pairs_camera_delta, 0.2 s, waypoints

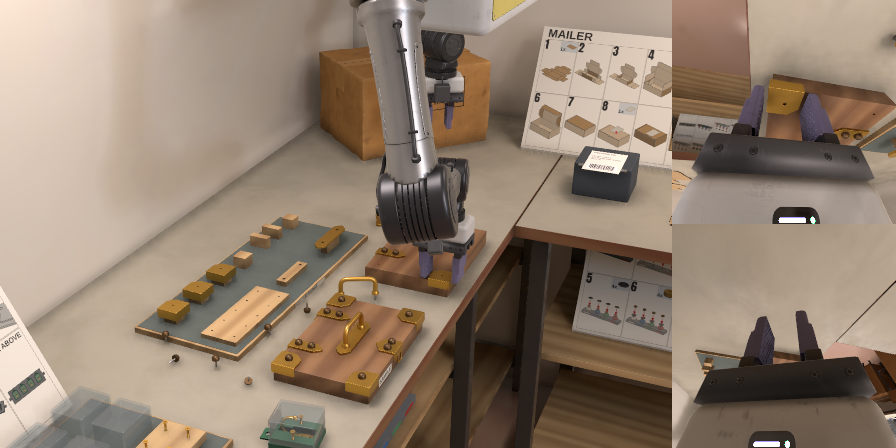R 220 -221 2100, 1 91 42, 100 -3 4, 30. L 186 81 1710, 1 91 43, -91 -17 39, 46. Base. Camera 1648, -1 -90 -43

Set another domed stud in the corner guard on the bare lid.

R: position x=+0 y=+0 z=+0 rotation rx=+0.0 ry=-0.1 rz=+0.0 | L: position x=-1 y=-7 z=-4 | base forward=+0 left=+0 turn_left=+0.0
